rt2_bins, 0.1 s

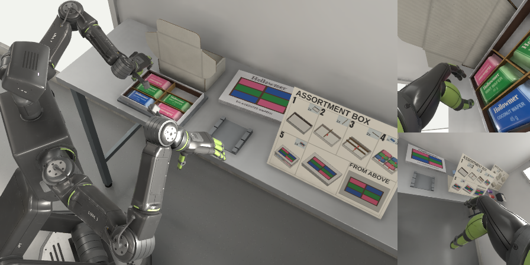R 408 -370 299, 0 0 -100, 100 0 0, 96, tips 15 -12 123, 21 106 124, 4 106 125, -13 107 122, -28 104 102. L 454 278 87, -2 46 -89, -89 -41 -19, 62, tips 15 -8 124, 23 -85 125, 7 -85 125, -10 -40 66, -21 -39 59. Base. Camera 100 -1076 1329, 26 59 -76, 90 -44 -3

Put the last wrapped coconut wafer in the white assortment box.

0 128 129 128 128 128 128 0 128 128 128 128 128 128 128 128 128 128 128 128 128 128 128 128 129 128 128 128 128 91 128 128 128 128 128 128 128 128 128 128 128 128 128 128 128 129 126 128
